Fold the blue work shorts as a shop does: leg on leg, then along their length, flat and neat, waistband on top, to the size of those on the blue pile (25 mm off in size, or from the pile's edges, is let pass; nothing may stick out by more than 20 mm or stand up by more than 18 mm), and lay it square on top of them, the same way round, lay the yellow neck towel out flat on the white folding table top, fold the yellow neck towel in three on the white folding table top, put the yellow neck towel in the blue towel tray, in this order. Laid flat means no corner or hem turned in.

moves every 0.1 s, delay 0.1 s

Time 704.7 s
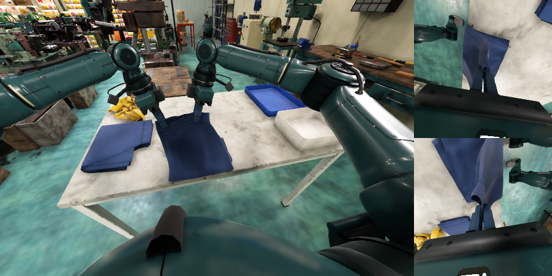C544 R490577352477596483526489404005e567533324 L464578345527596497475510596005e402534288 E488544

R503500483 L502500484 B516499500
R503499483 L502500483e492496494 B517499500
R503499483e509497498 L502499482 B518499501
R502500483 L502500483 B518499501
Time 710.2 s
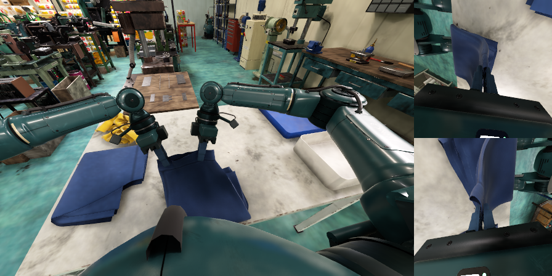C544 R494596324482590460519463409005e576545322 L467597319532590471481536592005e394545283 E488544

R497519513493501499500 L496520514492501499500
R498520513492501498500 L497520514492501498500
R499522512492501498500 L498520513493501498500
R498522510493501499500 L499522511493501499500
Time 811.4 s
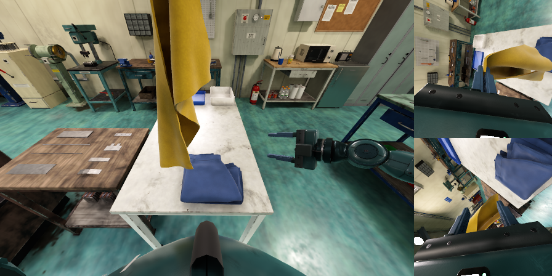C540 R554582339429541557501582442061e635544246 L481467347527560576493580440003e422493292 E500540

B498489510
B498487511
B498486512
B497484513
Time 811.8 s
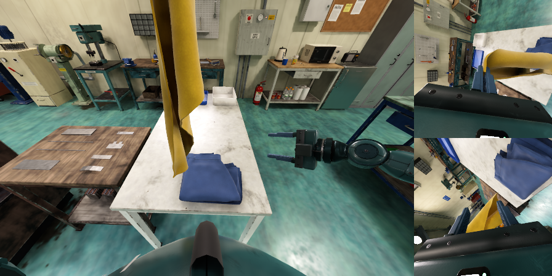C540 R554582339429541557501582442061e634545246 L481467347527559576493580440003e422493292 E500540

B497483515
B497481517
B497480518
B496479518
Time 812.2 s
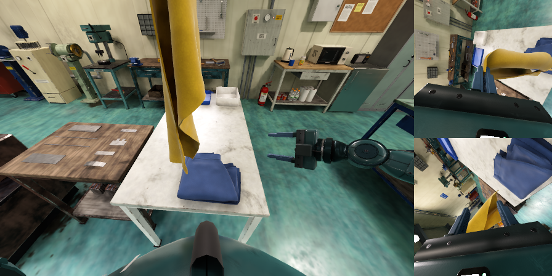C540 R554582339429541557501582442061e634545246 L481467347527559576493580440003e422493293 E500540

B496478519
B496476520
B496474522
L501500500 B496473523
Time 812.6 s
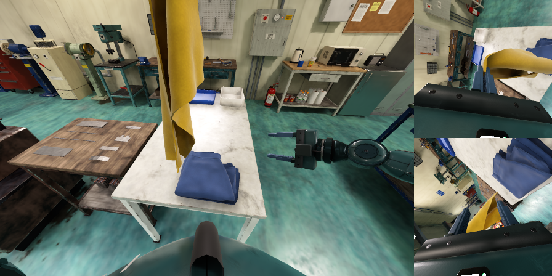C540 R554582339429541557501582442061e634545246 L481467347527559576493580440003e422493293 E500540

B496472524
B495471525
B495470526
B495469527
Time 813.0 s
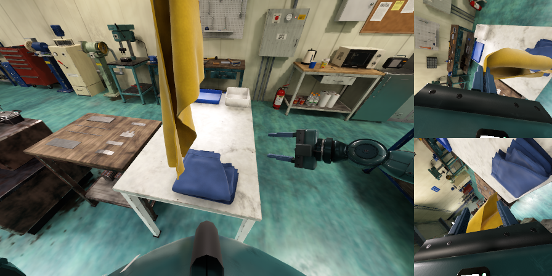C540 R554582339429541557501582442061e634545246 L481467347527559576493580440003e422493293 E500540

B495468528
B495467529
B495466530
B495465530
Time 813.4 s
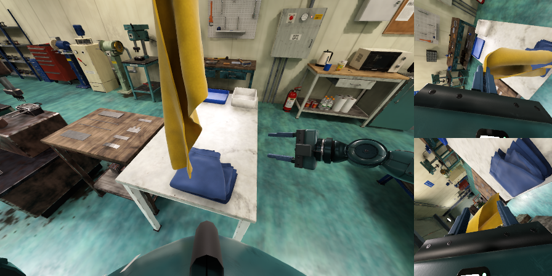C540 R554582339429541557501582442061e634545246 L481467347527559576493580440003e422493293 E500540

B494464531
B494463532
B494462533
B494461533
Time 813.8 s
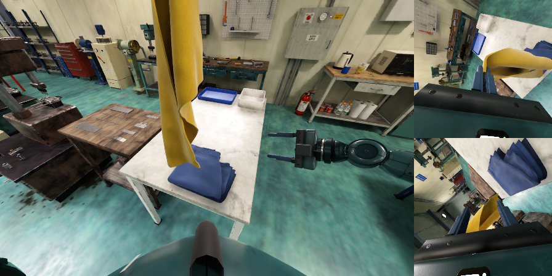C540 R554582339429541557501582442061e633545246 L481467347527559576493580440003e421493293 E500540

B494461534
B494461534
B494460534
B494458535
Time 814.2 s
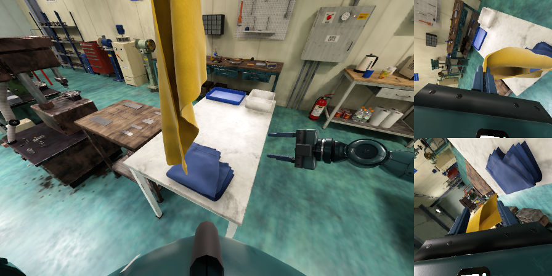C540 R554582339429541557501582442061e635545247 L481467347526559576492580440003e422493292 E500540

B494458536
B494458537
B494458537
B494457537
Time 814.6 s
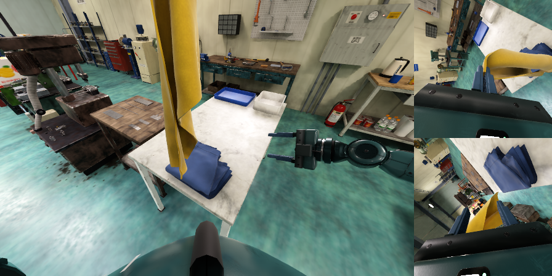C540 R554582339429541557501582442061e633545245 L481467347527559576492580440003e421493293 E500540

B494457536
B494457537
B493457537
B493457538
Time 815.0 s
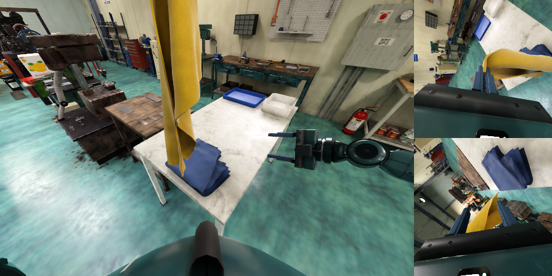C540 R554582339429541557501582442061e633545245 L481467347527559576492580440003e421493293 E500540

B493457537
B494457537
B494456538
B494457538
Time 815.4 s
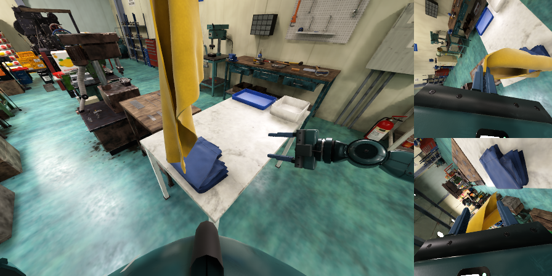C540 R554582339429541557501582442061e633545245 L481467347527559576493580440003e421493293 E500540

B494456537
B494457536
B493457537
B493458537
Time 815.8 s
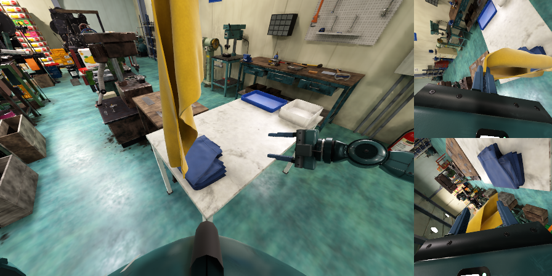C540 R554582339429541557501582442061e633545245 L481467347527559576493580440003e421493293 E500540

B494459536
B494459535
B494459536
B494459535
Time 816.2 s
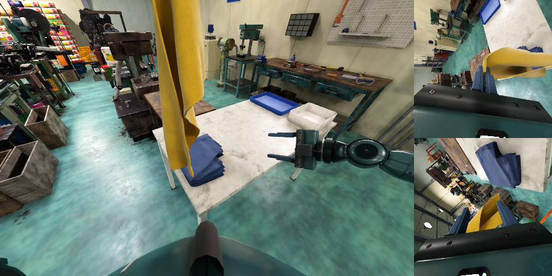C540 R554582339429541557501582442061e635545247 L481467347527559576493580440003e423493292 E500540

B494460534
B494461533
B494462533
B494462533
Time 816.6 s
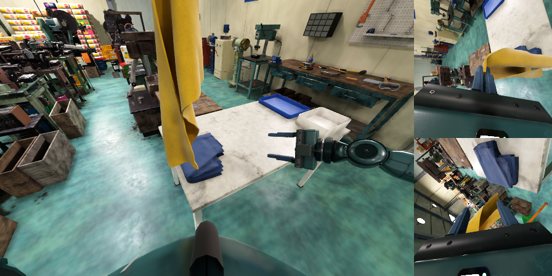C540 R554582339429541557501582442061e635545247 L481467347527559576492580440003e422493292 E500540

B495463532
B495464531
B495465530
B494465530
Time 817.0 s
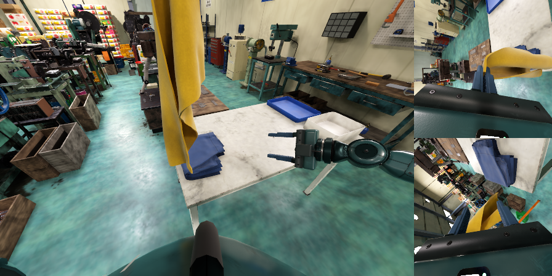C540 R554582339429541557501582442061e633545245 L481467347526559576492580440003e421493293 E500540

B495467529
B495468528
B495469527
B495470526
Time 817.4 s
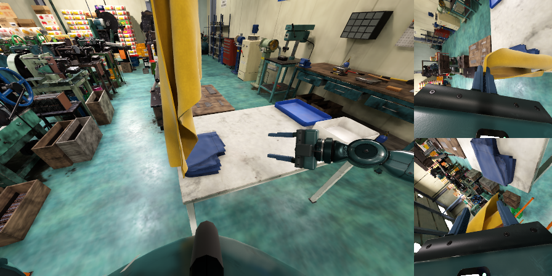C540 R554582339429541557501582442061e634545246 L481467347527559576493580440003e422493293 E500540

B496471524
B496473523
B496474523
B496475522
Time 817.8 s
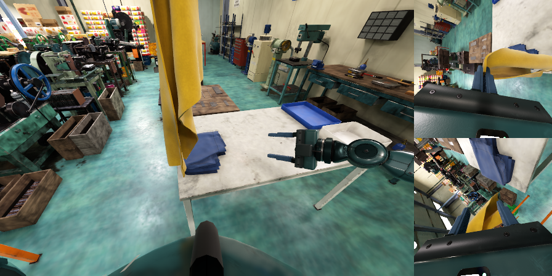C540 R554582339429541557501582442061e634545246 L481467347526559576492580440003e422493293 E500540

B496476521
B496478519
B496479518
B497480517
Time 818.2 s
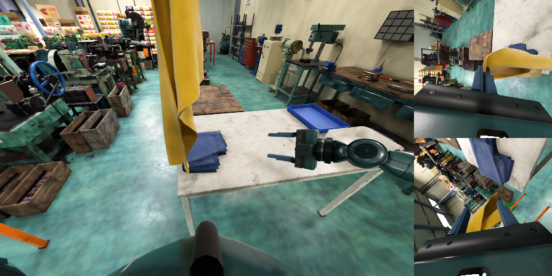C540 R554582339429541557501582442061e635545247 L481467347526559576492580440003e422493292 E500540

B497482516
B497483515
B497484514
B498486512
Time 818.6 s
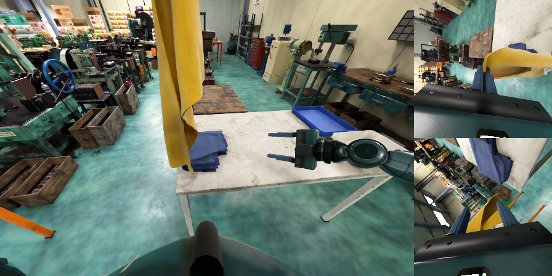C540 R554582339429541557501582442061e635545247 L481467347526560576492580440003e422493292 E500540

B498488510
B498489509
B498490508
B499492507
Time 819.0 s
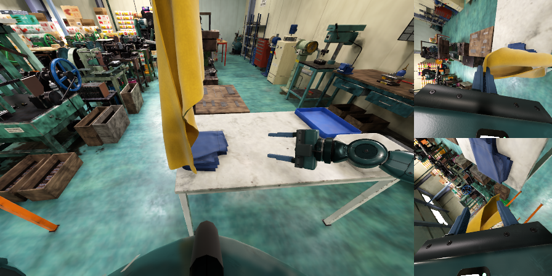C540 R554582339429541557501582442061e635545247 L481467347526560576493580440003e423493292 E500540

B499494506
B499495505
hold
B500498501
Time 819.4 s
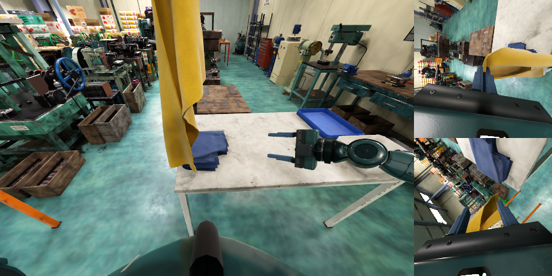C540 R554582339429541557501582442061e635545247 L481467347526560576493580440003e423493292 E500540

hold
B501497501
B502495501
B504492501
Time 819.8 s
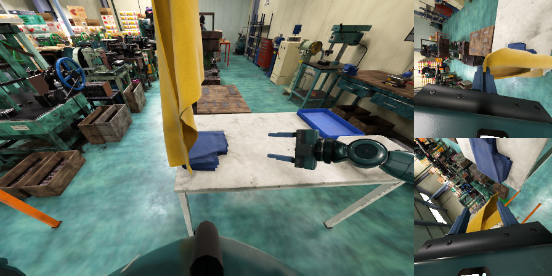C540 R554582339429541557501582442061e635545247 L481467347526559576493580440003e423493292 E500540

B506489500
B508486500
B509483501
B510481502
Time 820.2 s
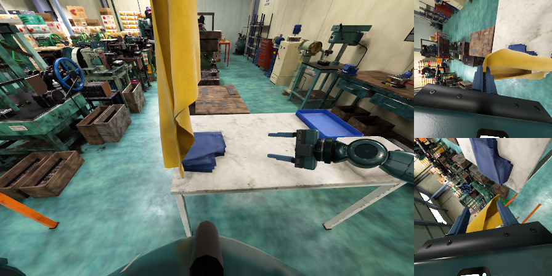C540 R554582339429541557501582442061e634545246 L481467347527559576493580440003e422493291 E500540

B511478502
B513476501
B514473501
B515472502
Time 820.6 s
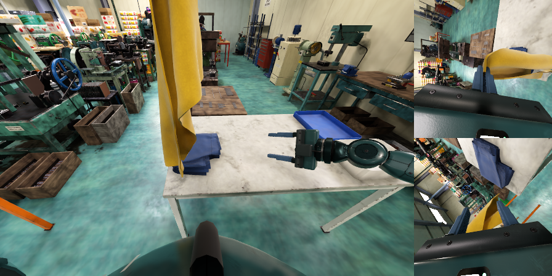C540 R554582339429541557501582442061e634545246 L481467347527559576493580440003e421493291 E500540

B516470502
B518468502
B518466502
B519464502
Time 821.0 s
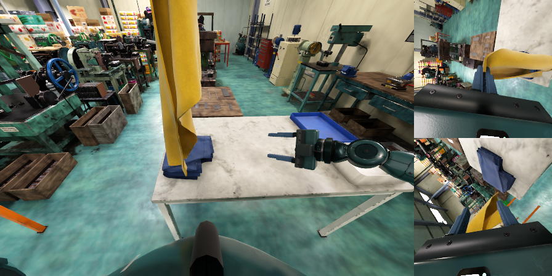C540 R554582339429541557501582442061e635545247 L481467347527559576493580440003e423493292 E500540

B520463502
B521462502
B521461503
B521460503
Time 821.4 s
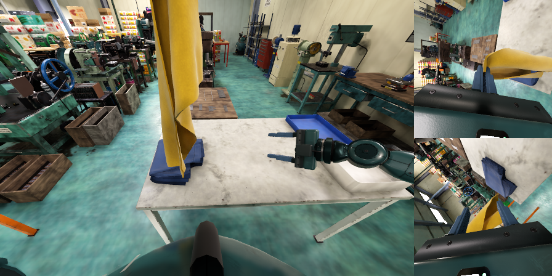C540 R554582339429541557501582442061e633544245 L481467347527559576493580440003e421493291 E500540

B522459503
B522458502
B522458502
B522458502
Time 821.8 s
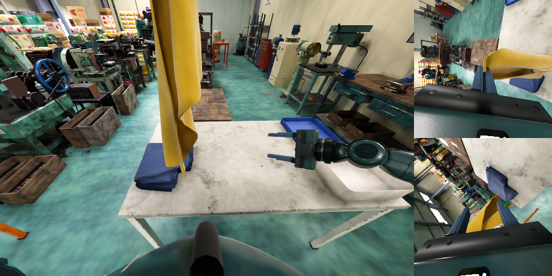C540 R554582339429541557501582442061e633544245 L481467347527559576493580440003e420493291 E500540

B522458503
B522459503
B522460503
B522460502
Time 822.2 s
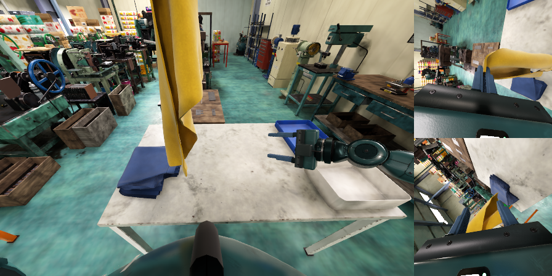C540 R554582339429541557501582442061e633545245 L481467347526559576492580440003e420493291 E500540

B521461502
B520461502
B519463502
B519464502
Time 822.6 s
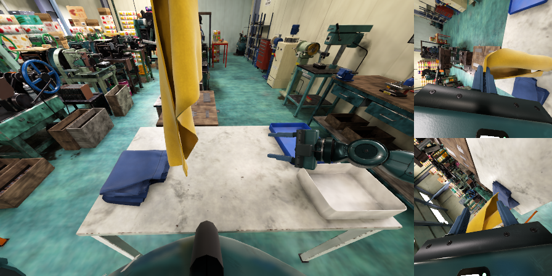C540 R554582339429541557501582442061e633545245 L481467347526560576492580440003e421493291 E500540

B518466502
B518468502
B517470502
B515472502
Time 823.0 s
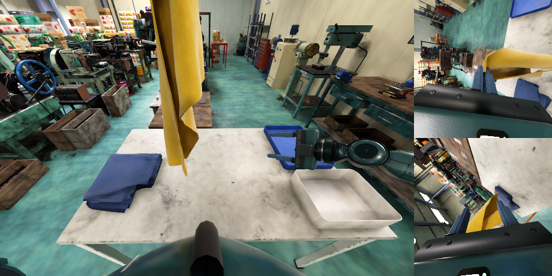C540 R554582339429541557501582442061e633545246 L481467347526559576492580440003e421493291 E500540

B513474502
B512476502
B511479501
B510482501
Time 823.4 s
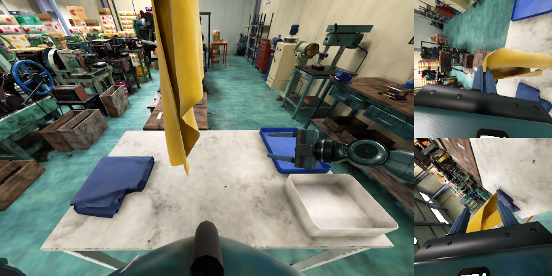C540 R554582339429541557501582442061e634545246 L481467347526560576492580440003e421493291 E500540

B509484501
B507486501
B506489501
B504492500
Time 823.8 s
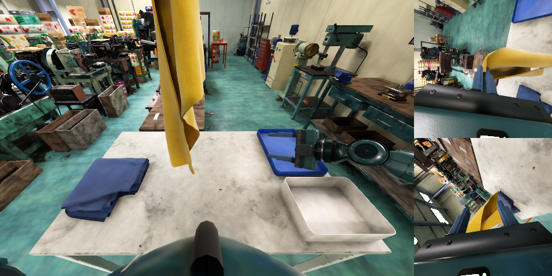C540 R554582339429541557501582442061e634545246 L481467347526560576492580440003e422493291 E500540

B503495500
hold
hold
hold
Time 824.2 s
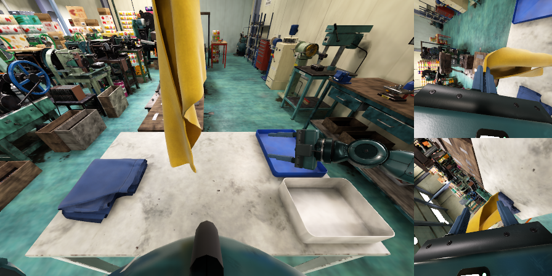C540 R554582339429541557501582442061e635545247 L481467347526560576492580440003e422493292 E500540

hold
hold
hold
hold
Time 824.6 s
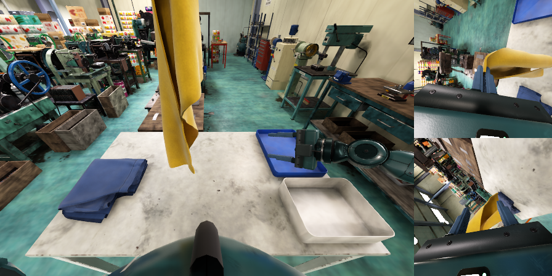C540 R554582339429541557501582442061e635545247 L481467347526559576492580440003e423493292 E500540

L502512498499500500500
L504524496
L505530496498500500500
L504529496
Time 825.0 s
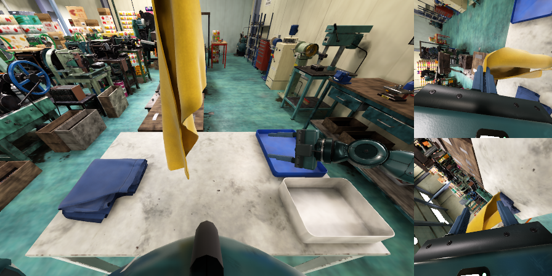C540 R554582339429541557501582442061e635545247 L482473346526560576492579440003e421496293 E500540

L505530495497500500500
L505530495
L505530495498500500500
L505530495498500500500e491513504
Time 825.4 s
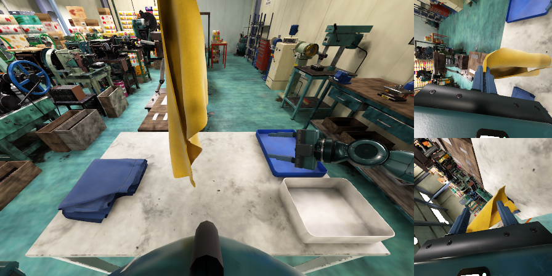C540 R554582339429541557501582442061e635544247 L484485344526562574492578437003e417503297 E500540

L505530495497500500500
L505530495
L505529495498500500500
L505528495498500500500
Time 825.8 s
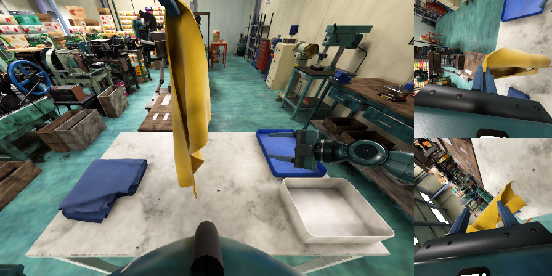C540 R554582339429541557501582442061e635545247 L486498342526564572493576435003e413509298 E500540

L504527496497500500500
L504528496
L505528496498500500500
L506529495498500500500
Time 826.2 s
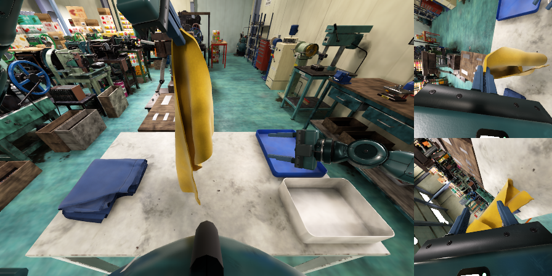C540 R554582339429541557501582442061e635545247 L488510340526566570493574433003e412515300 E500540

L505529495497500500500e496512502
L504527496
L502517497
L500506499499500500500
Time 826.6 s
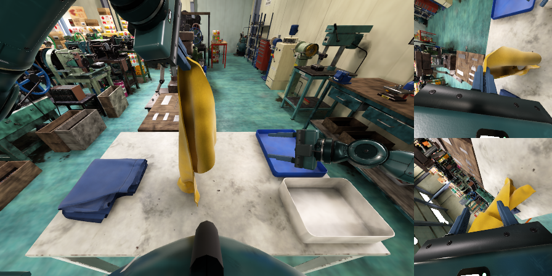C540 R554582339429541557501582442061e635545247 L490520339526568569492572431003e410520301 E500540

hold
L500500500
hold
hold
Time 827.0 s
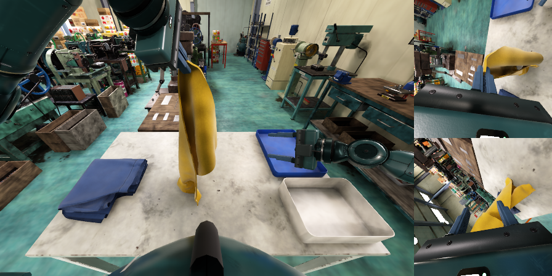C540 R554582339429541557501582442061e635545247 L490522339526568568492572431003e410521301 E500540

hold
L501500500
hold
hold
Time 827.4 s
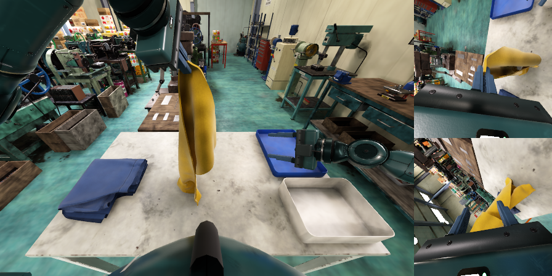C540 R554582339429541557501582442061e635545247 L490522339526568568492572431003e410521302 E500540

hold
hold
hold
hold
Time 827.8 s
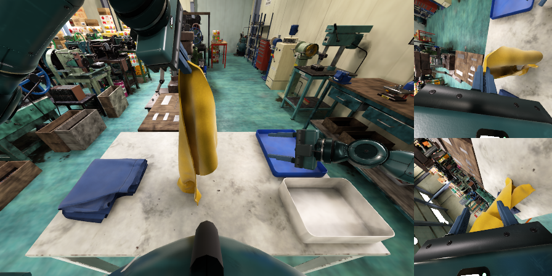C540 R554582339429541557501582442061e635545247 L490522339526568568492572431003e410521302 E500540

hold
hold
hold
hold
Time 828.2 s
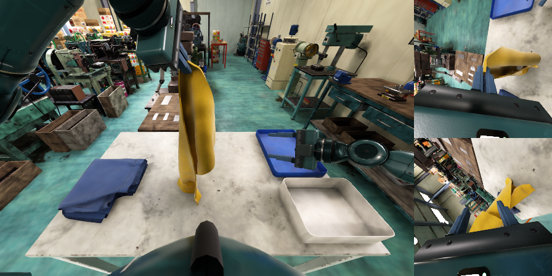C540 R554582339429541557501582442061e635545247 L490522339526568568492572431003e410521302 E500540

hold
hold
hold
hold
